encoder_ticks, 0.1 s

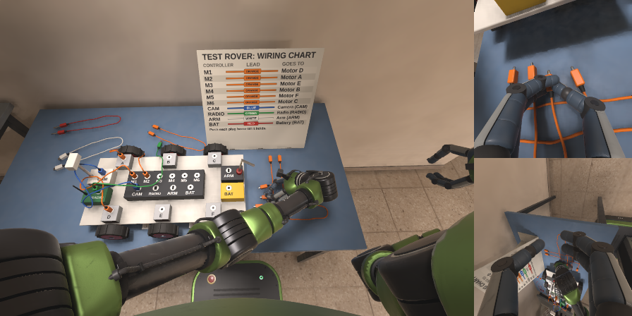R joints 70 15 119 66 -100 143, 376 -558 1085, 41 19 -89, -91 -4 -42, 24, tips 0 -22 145, 12 20 147, -12 20 146. L joints -60 33 45 -42 -87 -145, 410 -131 823, -9 69 -72, 94 -17 -28, 0, tips 0 6 142, 12 1 142, -12 -15 148. Torso joints 658. Base. Head -1 60. Camera 100 -6 1647, 50 -1 -87, -3 -100 0
2844,2214,3406,2801,905,3676,24,0,-22,145,12,20,147,-12,20,146,1363,2429,2564,1566,1057,395,0,0,6,142,12,1,142,-12,-15,148,658,0,0,2048,2031,2731

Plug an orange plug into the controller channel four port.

2844,2213,3406,2801,905,3676,24,0,-21,145,12,20,147,-12,20,146,1363,2413,2626,1566,1021,363,0,0,0,140,12,1,142,-12,3,140,658,0,0,2048,2031,2731
